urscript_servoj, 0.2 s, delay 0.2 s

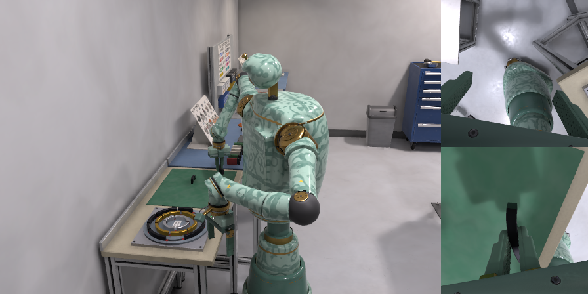R joints 47 113 -104 121 80 -38 115, 119 -527 927, 1 -1 -100, -100 -4 0, 12. L joints 56 69 -65 129 108 -109 108, 337 297 1024, 0 0 -100, 27 -96 0, 110. Torso joints 437. Base. Camera 623 1433 1804, -24 -91 -35, -96 26 -3
servoj([0.8196, 1.9776, -1.8110, 2.1175, 1.3935, -0.6637, 1.9986]) # right
rq_move(227) # right
servoj([0.9695, 1.2005, -1.1403, 2.2461, 1.8869, -1.9019, 1.8822]) # left
rq_move(0) # left
set_torso([0.437])
set_base([0.000, 0.000, 0.0000])

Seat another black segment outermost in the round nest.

servoj([0.8415, 1.8880, -1.7460, 2.2452, 1.2752, -0.8353, 1.8246]) # right
rq_move(255) # right
servoj([0.9717, 1.2022, -1.1392, 2.2475, 1.8902, -1.9029, 1.8824]) # left
set_torso([0.436])
set_base([0.000, 0.000, -0.0001])
